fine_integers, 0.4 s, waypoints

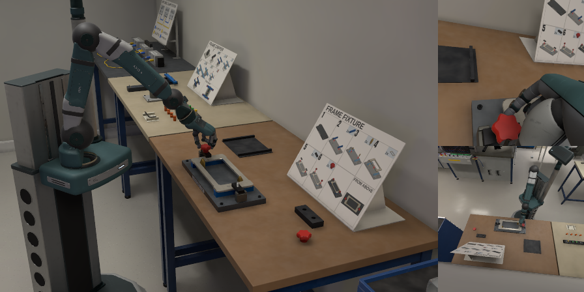R 376 340 86, -19 31 -93, 96 25 -11, 17, tips 5 26 123, 18 70 126, 6 45 63. Base. Camera 1357 -1151 807, -49 79 -38, 85 52 0
37566,34023,8576,-17227,-21918,-1796,1668,456,2584,12252,1828,7037,12616,628,4467,6270,0,0,0

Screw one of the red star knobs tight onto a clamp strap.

37738,33706,8501,-17316,-21794,-1772,3689,1309,1212,12361,1653,8375,12519,628,4402,6948,9,0,-3
